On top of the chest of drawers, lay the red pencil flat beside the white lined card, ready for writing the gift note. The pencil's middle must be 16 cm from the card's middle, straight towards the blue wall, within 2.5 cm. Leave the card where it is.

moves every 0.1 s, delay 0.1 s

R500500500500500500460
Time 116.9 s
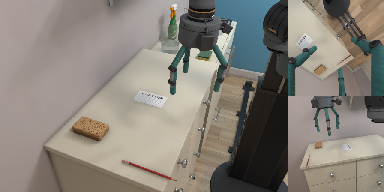C537 R532606400499600500591501459128e579500415

R497504495500502500460
R493511487500505500460
R488519478500508500460
R485525472500510500460
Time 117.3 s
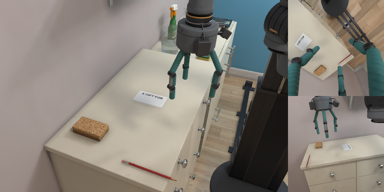C537 R530610396499600500589501454110e577502412

R483527469500511500460
R482528469500511501460
R481529470500512501460
R480529471500512501461
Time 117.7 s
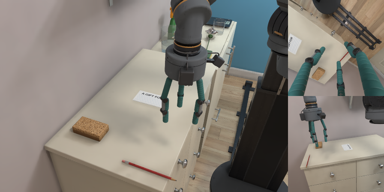C537 R522622383500600501580500440074e565510401

R479530471499511501500
R479530473499511501500
R478531475499512501500
R477532477499512501500
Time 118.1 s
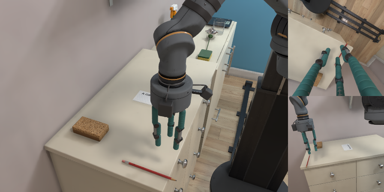C537 R513636371501600501568500427040e554522391

R477530481500510501500
R479526486499506502500
R484519491499503502500
R488513496
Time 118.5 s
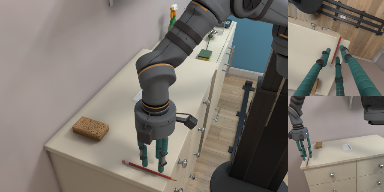C537 R504648363501600501558500419040e546538384

R492508498
hold
R499501499
hold
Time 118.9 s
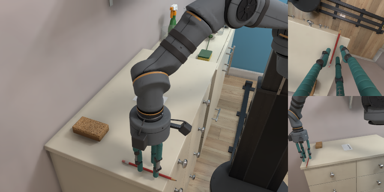C537 R501651362500600500558500418040e544544383

hold
R499500501
R498502502500499500500
R498504502
R499505500
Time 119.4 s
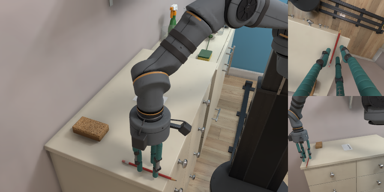C537 R501652363500600500558500419040e544544384

R500506500
R500506500
R500506500
R500505500
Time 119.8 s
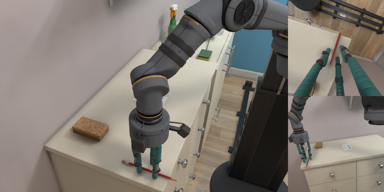C537 R500654363500600500558500419040e543546383

R500505500
R500506500
R500506500
R500500500
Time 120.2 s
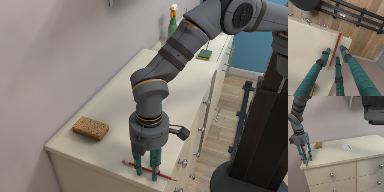C537 R500656363500600500558500419040e543547383

R501500500
hold
hold
hold
hold
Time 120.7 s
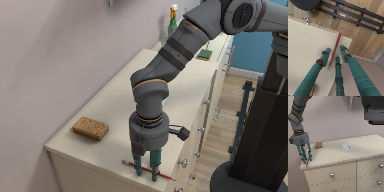C537 R500656363500600500558500419040e543547383

R500500500500500500470
hold
hold
hold
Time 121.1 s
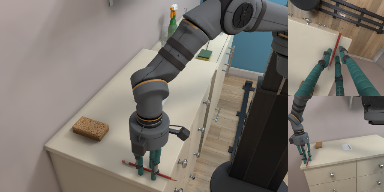C537 R500656363500600500558500419027e543547383

hold
hold
hold
hold
R503495503
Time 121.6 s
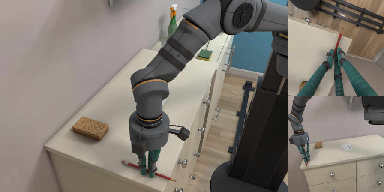C537 R500656363500600500558500419014e543547383

R506490508
R509488519
R513488531
R514489541
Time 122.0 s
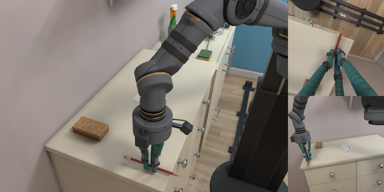C537 R503653367499600500559501419014e544541386

R514491548
R514494552
R513496552
R512497552
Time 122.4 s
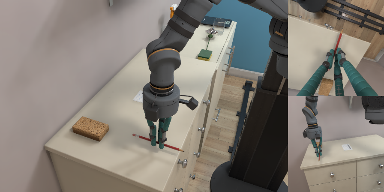C537 R509649387499600500559500419014e546530398

R511498553
R510498552
R510499552
R510500553
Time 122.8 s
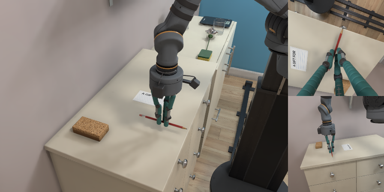C537 R514648410499600500559500419014e546524414

R509500553
R507501552
R506501553
R506502553500500499500
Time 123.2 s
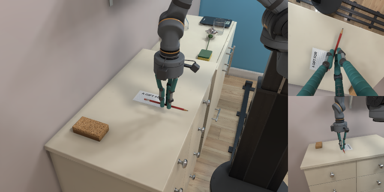C537 R518648434499600500559500419014e546522431

R506503553
R505503553
R504503552
R503505552
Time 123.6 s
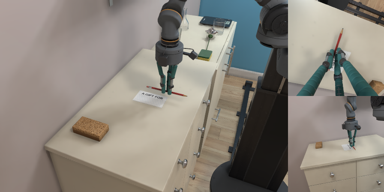C537 R521649458500600500559499419014e547523450

R502507552
R501507547
R499507539
R497508527
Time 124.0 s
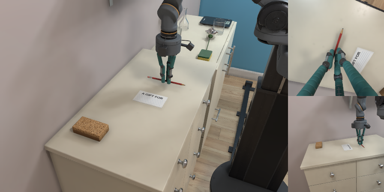C537 R523652480501600500559499419014e548527466

R496509516
R497508507
R499506502
R500503500
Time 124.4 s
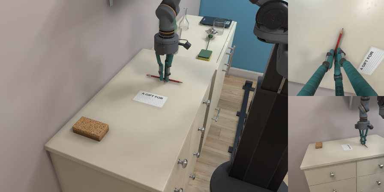C537 R522656489501600500559500419014e548532473

hold
hold
R500501500
R500502500500500500514
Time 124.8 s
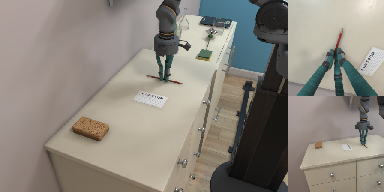C537 R522656489500600500559500419014e547532473

R500501500500500500511
R500501500
hold
R500500500500500500540
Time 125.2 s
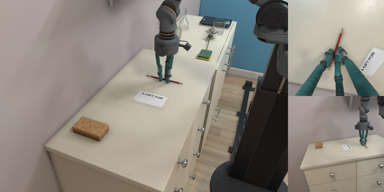C537 R522657489500600500559500419025e547532473

R502493499500500500540
R505485498500500500540
R514478494500500500540
R523474490499500500540
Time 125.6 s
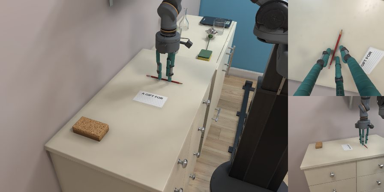C537 R524652488500600501559501419041e549529472

R531473486499500500534
R537473483
R541475481
R541478481
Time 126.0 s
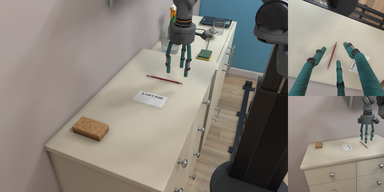C537 R538640482499600500559501419077e560516467

R536483484
R528487488
R515494493
R505499498
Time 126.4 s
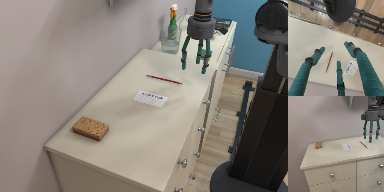C537 R552633475499600500559501419080e572506460

hold
hold
hold
hold
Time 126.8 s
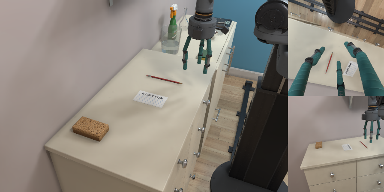C537 R552633475500600500559500419080e572506460

hold
hold
hold
hold
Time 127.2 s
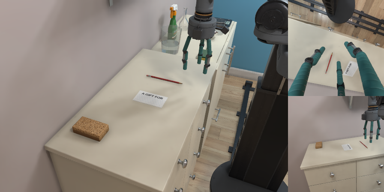C537 R552633475500600500559500419080e572506460

hold
hold
hold
hold
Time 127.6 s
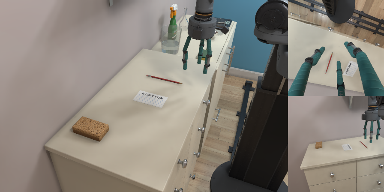C537 R552633475500600500559500419080e572506460

done
